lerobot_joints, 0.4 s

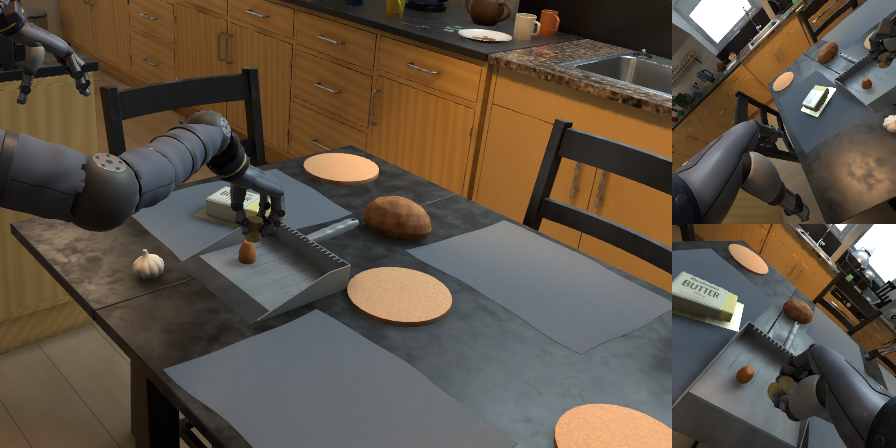R joints 67 26 -73 66 -136 59 -135, 712 -154 106, -1 0 -100, 100 -1 -1, 12, tips 15 33 124, 21 60 125, 4 59 125, -12 55 121, -27 57 109. L joints 61 46 -46 122 49 -101 54, 515 210 278, 0 0 -100, -100 0 0, 96, tips 15 12 123, 21 -106 124, 4 -106 125, -13 -107 122, -28 -104 102. Torso joints 680. Camera 2 -1148 711, 61 66 -44, 76 -65 7
{"right_j1.pos": 67.0, "right_j2.pos": 26.0, "right_j3.pos": -72.8, "right_j4.pos": 65.7, "right_j5.pos": -135.8, "right_j6.pos": 59.4, "right_j7.pos": -134.6, "right_grip.pos": 12, "right_thumb_x.pos": 15.4, "right_thumb_y.pos": 32.9, "right_thumb_z.pos": 124.0, "right_index_x.pos": 21.0, "right_index_y.pos": 59.6, "right_index_z.pos": 125.4, "right_middle_x.pos": 3.5, "right_middle_y.pos": 59.4, "right_middle_z.pos": 124.7, "right_ring_x.pos": -12.5, "right_ring_y.pos": 54.9, "right_ring_z.pos": 121.3, "right_little_x.pos": -27.2, "right_little_y.pos": 56.5, "right_little_z.pos": 109.4, "left_j1.pos": 60.6, "left_j2.pos": 45.7, "left_j3.pos": -45.8, "left_j4.pos": 122.0, "left_j5.pos": 48.7, "left_j6.pos": -100.7, "left_j7.pos": 54.2, "left_grip.pos": 100, "left_thumb_x.pos": 15.1, "left_thumb_y.pos": 12.0, "left_thumb_z.pos": 123.1, "left_index_x.pos": 21.1, "left_index_y.pos": -105.7, "left_index_z.pos": 124.2, "left_middle_x.pos": 4.0, "left_middle_y.pos": -106.2, "left_middle_z.pos": 125.3, "left_ring_x.pos": -12.5, "left_ring_y.pos": -106.9, "left_ring_z.pos": 121.5, "left_little_x.pos": -28.1, "left_little_y.pos": -104.4, "left_little_z.pos": 102.2, "t1.pos": 680.2}

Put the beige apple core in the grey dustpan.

{"right_j1.pos": 64.2, "right_j2.pos": 19.3, "right_j3.pos": -74.3, "right_j4.pos": 50.1, "right_j5.pos": -136.8, "right_j6.pos": 49.0, "right_j7.pos": -137.6, "right_grip.pos": 0, "right_thumb_x.pos": 17.4, "right_thumb_y.pos": 44.3, "right_thumb_z.pos": 120.8, "right_index_x.pos": 20.5, "right_index_y.pos": 51.1, "right_index_z.pos": 122.7, "right_middle_x.pos": 3.8, "right_middle_y.pos": 56.7, "right_middle_z.pos": 123.7, "right_ring_x.pos": -12.5, "right_ring_y.pos": 54.8, "right_ring_z.pos": 121.3, "right_little_x.pos": -27.1, "right_little_y.pos": 56.5, "right_little_z.pos": 109.4, "left_j1.pos": 60.6, "left_j2.pos": 45.6, "left_j3.pos": -45.8, "left_j4.pos": 122.0, "left_j5.pos": 48.7, "left_j6.pos": -100.7, "left_j7.pos": 54.2, "left_grip.pos": 100, "left_thumb_x.pos": 15.0, "left_thumb_y.pos": 12.0, "left_thumb_z.pos": 123.1, "left_index_x.pos": 21.1, "left_index_y.pos": -105.6, "left_index_z.pos": 124.2, "left_middle_x.pos": 4.0, "left_middle_y.pos": -106.2, "left_middle_z.pos": 125.3, "left_ring_x.pos": -12.6, "left_ring_y.pos": -106.9, "left_ring_z.pos": 121.5, "left_little_x.pos": -28.1, "left_little_y.pos": -104.4, "left_little_z.pos": 102.2, "t1.pos": 680.2}
